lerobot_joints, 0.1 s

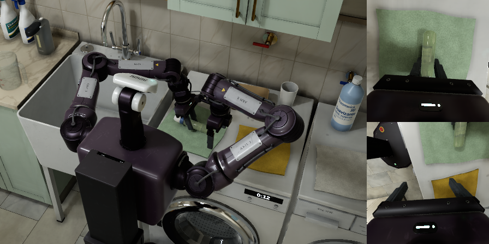R joints 145 41 -120 125 -75 38 81, 379 -166 141, 0 0 -100, 100 -6 0, 110. L joints 102 23 -100 91 -66 18 69, 498 -19 30, -2 -34 -94, -100 6 0, 31. Torso joints 616. Base. Camera -737 -508 1361, 65 28 -70, 41 -91 1
{"right_j1.pos": 145.1, "right_j2.pos": 41.4, "right_j3.pos": -119.7, "right_j4.pos": 124.9, "right_j5.pos": -75.5, "right_j6.pos": 37.5, "right_j7.pos": 80.8, "right_grip.pos": 100, "left_j1.pos": 101.6, "left_j2.pos": 23.1, "left_j3.pos": -99.7, "left_j4.pos": 91.3, "left_j5.pos": -65.8, "left_j6.pos": 18.3, "left_j7.pos": 69.1, "left_grip.pos": 28, "t1.pos": 616.2, "forward.pos": 0.0, "left.pos": 0.0, "turn_left.pos": 0.0}

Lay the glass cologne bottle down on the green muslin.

{"right_j1.pos": 145.1, "right_j2.pos": 41.4, "right_j3.pos": -119.7, "right_j4.pos": 124.9, "right_j5.pos": -75.5, "right_j6.pos": 37.5, "right_j7.pos": 80.8, "right_grip.pos": 100, "left_j1.pos": 101.3, "left_j2.pos": 23.1, "left_j3.pos": -99.9, "left_j4.pos": 91.2, "left_j5.pos": -65.7, "left_j6.pos": 18.1, "left_j7.pos": 69.0, "left_grip.pos": 22, "t1.pos": 616.3, "forward.pos": -0.1, "left.pos": 0.2, "turn_left.pos": 0.0}
